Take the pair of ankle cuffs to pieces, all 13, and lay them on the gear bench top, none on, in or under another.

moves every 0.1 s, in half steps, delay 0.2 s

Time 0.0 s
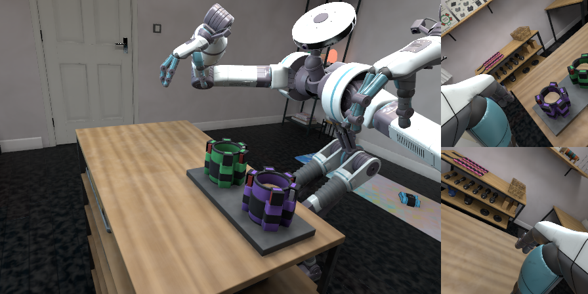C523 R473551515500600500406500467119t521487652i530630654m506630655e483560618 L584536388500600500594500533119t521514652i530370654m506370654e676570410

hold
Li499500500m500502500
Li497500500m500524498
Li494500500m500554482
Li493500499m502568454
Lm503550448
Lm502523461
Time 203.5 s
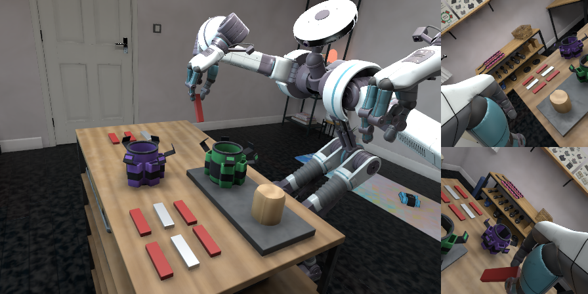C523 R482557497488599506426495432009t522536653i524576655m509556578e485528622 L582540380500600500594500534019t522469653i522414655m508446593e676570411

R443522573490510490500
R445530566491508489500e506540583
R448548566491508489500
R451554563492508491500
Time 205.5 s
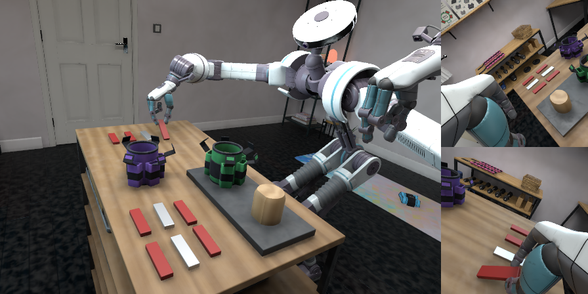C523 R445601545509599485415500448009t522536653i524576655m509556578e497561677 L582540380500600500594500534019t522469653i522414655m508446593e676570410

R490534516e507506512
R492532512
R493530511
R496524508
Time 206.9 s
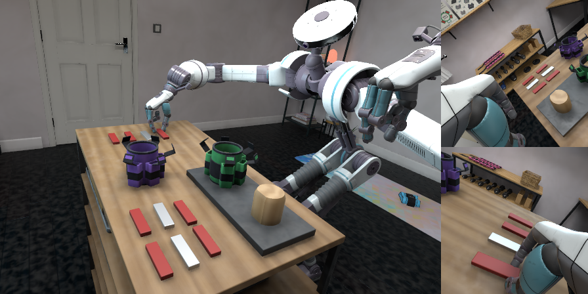C523 R442611550509598485415500448009t522536653i524577655m509556578e499564680 L582540380500600500594500534019t522469653i522414655m508446593e676570410

Rt500499500i500500499
Rt500497500i500502500
Rt500493500i499507500m500499504
Rt499492500i498508500m500498509
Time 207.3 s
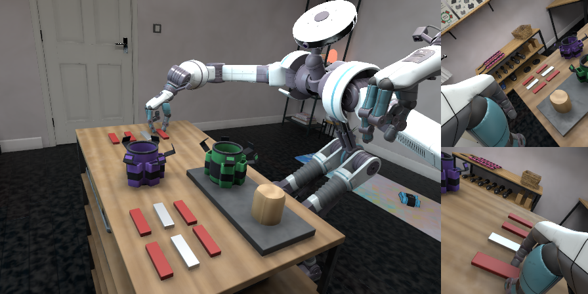C523 R442611550509599486415500448012t522535653i524580655m509556578e499564680 L582540380500600500594500534019t522469654i522414655m508446593e676570410

Rt499492501i498508500m500498509
Rt499494501i498506500m500499509
Rm500500506
R500500500t500501500i500501500m500500505
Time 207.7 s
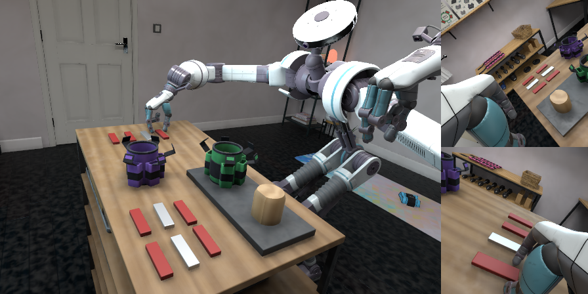C523 R442611550509599486415500448021t522529653i522587655m509554587e499564680 L582540380500600500594500534019t522469654i522414655m508446593e676570410

R500490500t500507499i501494499m500501501
R500476500t501514498i502487498m500500497
R500460500t501520496i502481496
R501450502m500500496
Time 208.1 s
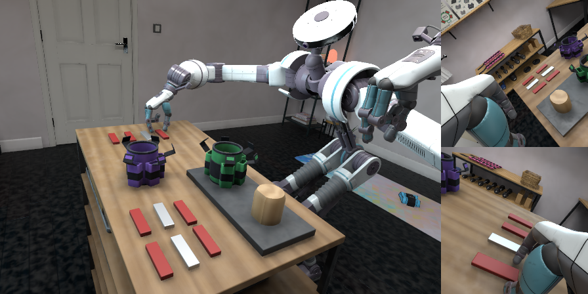C523 R442609550509599485415500448015t522534653i523584654m509554591e499563680 L582540380500600500594500534019t522469653i522414655m508446593e676570410

R501446502t499490502i499508502m500500503e497474500
R502448499m500500503
R499456498t499485503
R499468498m500500502
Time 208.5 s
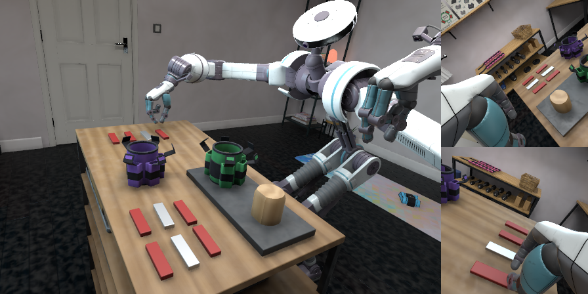C523 R442598550509599485414500448011t522536653i523581654m509554591e499559680 L582540380500600500594500534019t522469653i522414655m508446593e676570411

R499480498
hold
hold
hold
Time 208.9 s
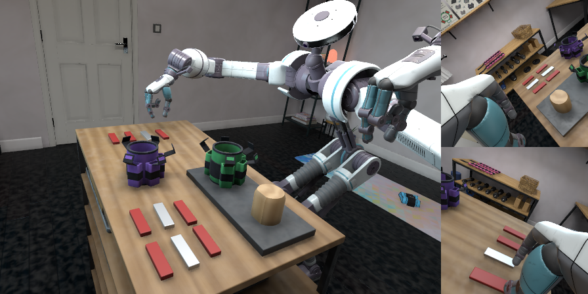C523 R442593549509599486415500448018t521531653i523586655m509554593e498557679 L582540380500600500594500534019t522469653i522414655m508446593e676570411

R508496488500498500500t500497500i499503500
R517488473501496502500t500494500i499506500
R530480455501492502500t500490500i499509500e483488470
R538476443503490503500t500489500i499511500
R546472434503488503500t500488500i499511500
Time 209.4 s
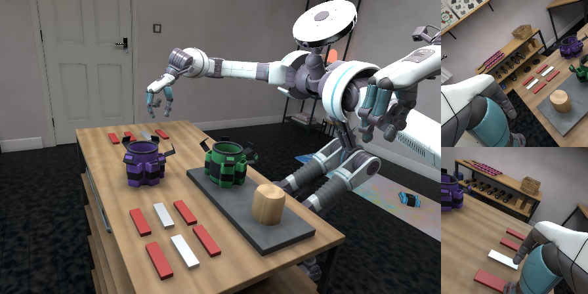C523 R445591544509599486416500446026t521526653i522591655m509554593e496556676 L582540380500600500594500534019t522469653i522414655m508446593e676570410

R549470431503488503500t500488500i500511500
R551466430503486503500t500488500i500511500e477478444
R551464430503486503500t500488500i500511500
R553462428503486503500t500489500i500511500
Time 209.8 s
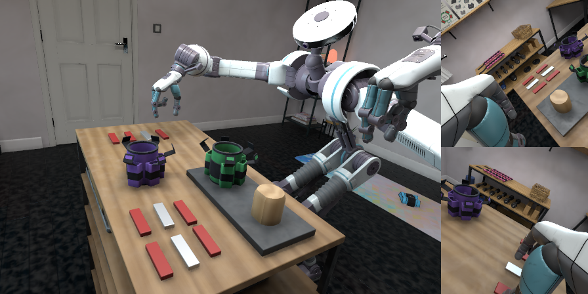C523 R455585530508599489421499438047t521511653i521605655m509554593e491553665 L582540380500600500594500534019t522469654i522414655m508446593e676570410

R553466428503488503500t500489500i500511500
R554466427503488503500t500489500i500511500e480474431
R555468429504486502500t500489500i500508500
R554468430504486502500i500507499
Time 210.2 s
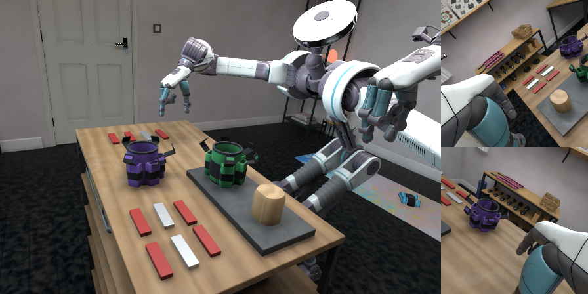C523 R466578515506599492427499431069t521497653i521620655m509554593e487549651 L582540380500600500594500534019t522469653i522414655m508446593e676570410

R551468427503486503500t500496499e490476428
R550476425503488503500
R550480425503488503500
R553492426501490502500e493486425
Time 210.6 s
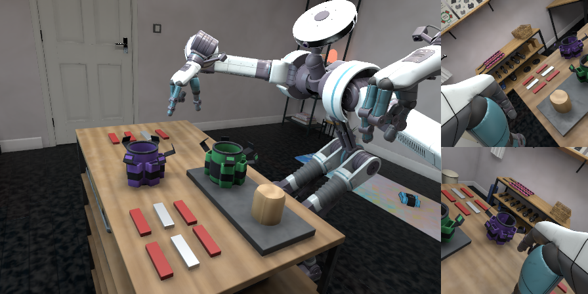C523 R477571500505600495435499424079t521490653i521626654m509554593e484543636 L582539380500600500594500534019t522469653i522414655m508446593e676570411

R554492424500490503500
R557496425501490502500
R559492423500490503500e504484419
R557496425503490503500
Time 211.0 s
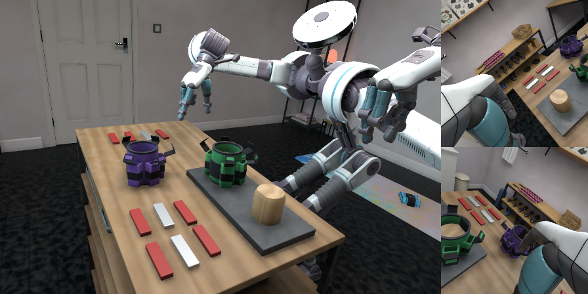C523 R488570484504600497440500420080t521490652i521627654m509554593e483541619 L582540380500600500594500534019t522469653i522414655m508446593e676570410

R556496423503490503500
R555498422501490502500
R556498423500490503500e516488419
R556498426500492503500
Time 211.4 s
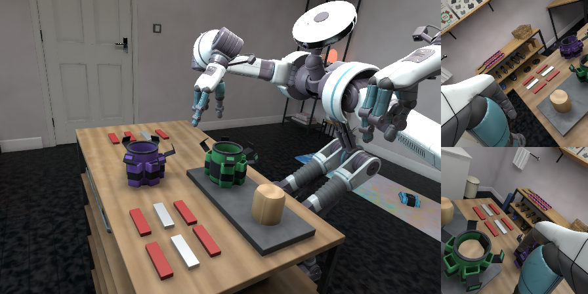C523 R499569468502600499446500416080t521490652i521627654m509554593e485538602 L582540380500600500594500534019t522469654i522414655m508446593e676570410

R554496430500492503500
R547508438501492502500
R537516447501492502500e518498446
R523530465
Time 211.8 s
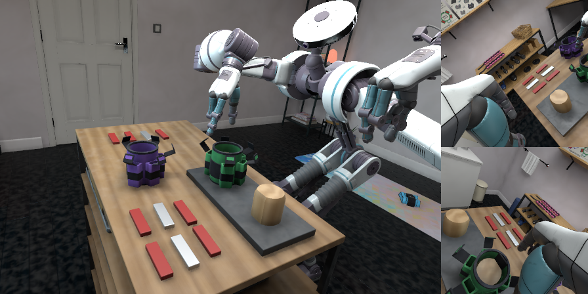C523 R510569454501600500452500412080t521490652i521627654m509554593e489537586 L582540380500600500594500534019t522469653i522414655m508446593e676570410

R513538481498498501500
R505546493
R503544497
R502538499
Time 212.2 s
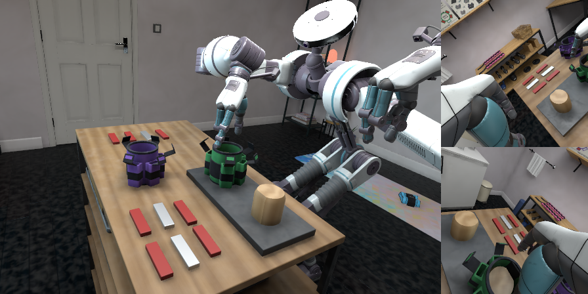C523 R514577448500600501454501411080t521490652i521627654m509554593e491540581 L582540380500600500594500534019t522469653i522414655m508446593e676570411

R502532499
R500524500e498508504
R498516501
R498508501
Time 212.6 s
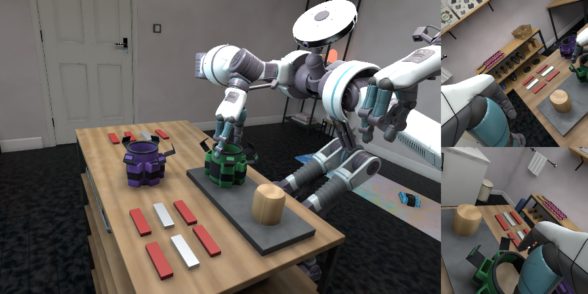C523 R514583448500600500454500411080t521490652i521627654m509554593e490543581 L582540380500600500594500534019t522469653i522414655m508446593e676570411

hold
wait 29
Rt500505501i500495501
Rt500508501i500492501
hold
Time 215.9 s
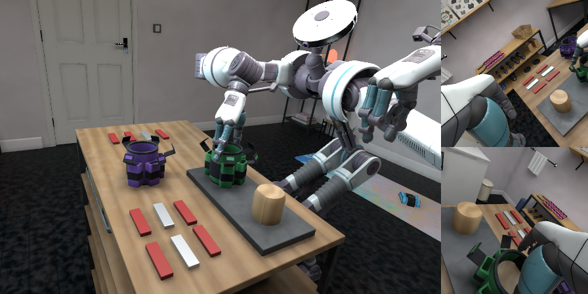C523 R514584448500600500454500411080t521490652i521627654m509554593e490544581 L582540380500600500594500534019t522469653i522414655m508446593e676570411

Rt500506500i500495500
Rt500504500i500496500
Rt500504500i500495500
Rt500505500i500495500
Rt500505500i500496500
Rt500505500i500495500
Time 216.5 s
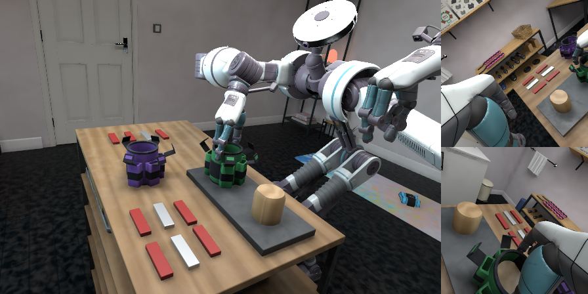C523 R514584448500600500454500411060t521503653i521612655m509554593e490544581 L582540380500600500594500534019t522469653i522414655m508446593e676570411

Rt500499500i500495500
Rt500504500i500497500
Rt501512501i501489501m500500497
Rt501522500i502482500m500499496
Rt501523500i502479500
Rt501523499i502478499m500500496
Rt501523499m500500496
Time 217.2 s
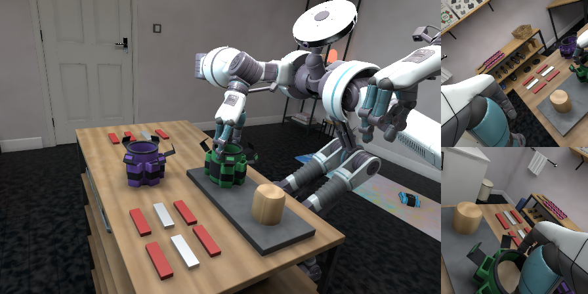C523 R514585448500600500454500411056t521505653i522610655m509553589e490544581 L582540380500600500594500534019t522469653i522414655m508446593e676570411

Rm500500496
Rm500500496
hold
Rm500500496
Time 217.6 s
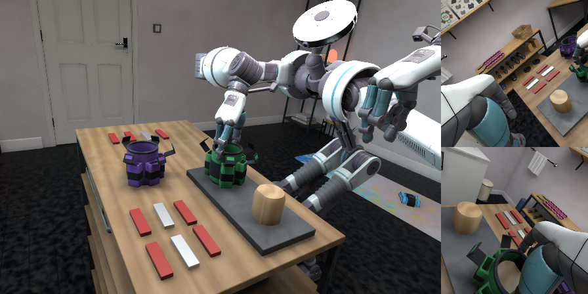C523 R514585448500600500454500411056t521505653i522610655m509553585e490544581 L582540380500600500594500534019t522469653i522414655m508446593e676570411

R500498500
R500494500m500501497
R500488500
R500484500
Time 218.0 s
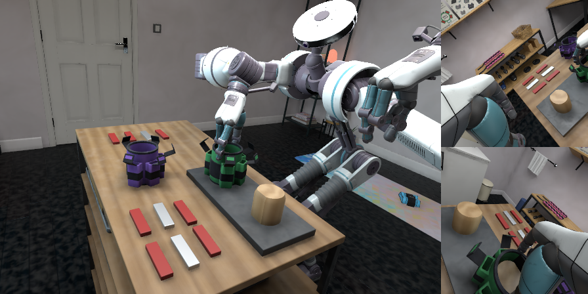C523 R514584448500600500454500411056t521505653i522610655m509554581e490544581 L582540380500600500594500534019t522469654i522414655m508446593e676570411

R498480501m500502498
R498476501
R500470500
R502466499
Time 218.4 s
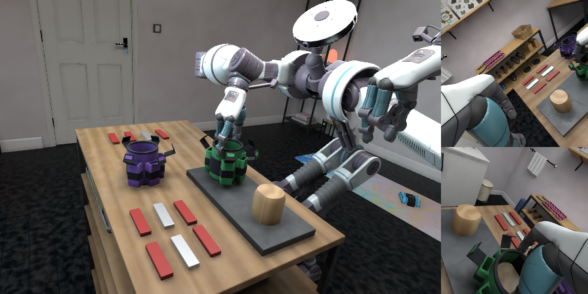C523 R513580448500600500454500411057t521505653i522610655m509556579e490542581 L582540380500600500594500534019t522469653i522414655m508446593e676570411

R500462500
R501460502e502472499
R501458502
R500458500
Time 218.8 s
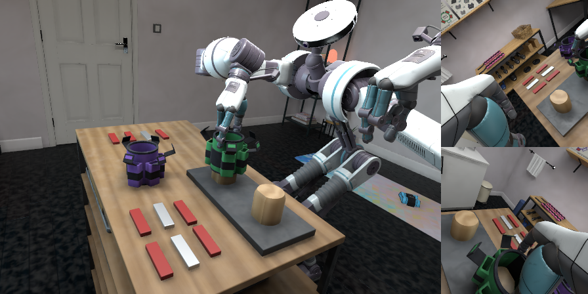C523 R513573448500600500454500411057t521505653i522610655m509556578e491538581 L582540380500600500594500534019t522469653i522414655m508446593e676570410

R500454497
R502458499
R500460500
R497464500
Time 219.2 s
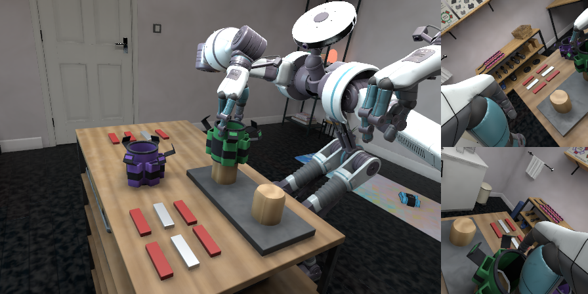C523 R514564448500600500454500411057t521505653i522610655m509556578e491533580 L582540380500600500594500534019t522469654i522414655m508446593e676570410

R497472500e503480500
R498480501
R500488500
hold
